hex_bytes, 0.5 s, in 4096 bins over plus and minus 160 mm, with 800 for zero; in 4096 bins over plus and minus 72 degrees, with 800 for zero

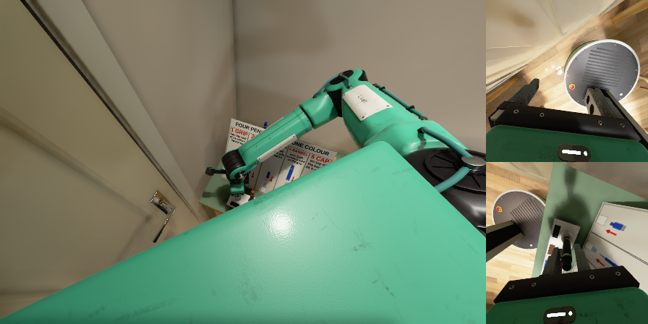R -23 753 305, 0 100 1, -9 -1 100, 29. L -294 968 -122, 0 100 0, 90 0 43, 110. Base. Head -26 60. Camera 1673, 0 87 50, 100 0 0

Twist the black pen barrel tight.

8097F4807800805624BB8800800800800800800000800800800800800
